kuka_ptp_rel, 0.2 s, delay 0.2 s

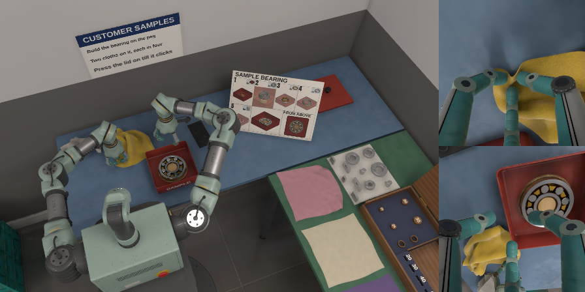R joints 112 42 -115 96 -103 95 61, 519 -253 144, 0 0 -100, -76 65 0, 50, tips 0 -33 146, 29 17 147, -29 17 147. L joints 84 6 -94 66 -125 100 31, 571 -3 13, 0 0 -100, 100 2 0, 15, tips 0 17 144, 13 -8 144, -13 -7 144. Torso joints 306. Base. Camera -441 -119 1560, 50 -19 -84, -35 -94 1

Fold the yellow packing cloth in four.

R: GRIP(50.8)
L: PTP_REL {A1 0.06, A2 0.06, A3 0.01, A4 0.13, A5 0.01, A6 0.06, A7 0.04}
L: GRIP(46.3)
L: SET_thumb({thumb_x 0.0, thumb_y 3.2, thumb_z 0.7})
L: SET_index({index_x 2.6, index_y -1.6, index_z 0.7})
L: SET_middle({middle_x -2.6, middle_y -2.1, middle_z 0.6})
